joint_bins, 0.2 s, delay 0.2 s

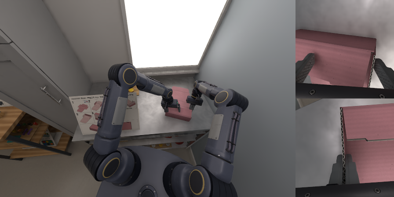R joints 6 67 2 53 -20 87 8, 537 -238 36, -46 3 -89, 5 100 1, 2. L joints -19 57 8 90 -15 30 28, 491 -82 72, 7 -35 -93, 14 93 -34, 104. Torso joints 573. Base. Head 12 52. Camera 48 16 740, 60 13 -79, 21 -98 0

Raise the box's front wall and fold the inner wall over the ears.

128 128 128 128 128 128 128 1 122 137 123 114 128 144 134 241 128 128 128 128 128 128
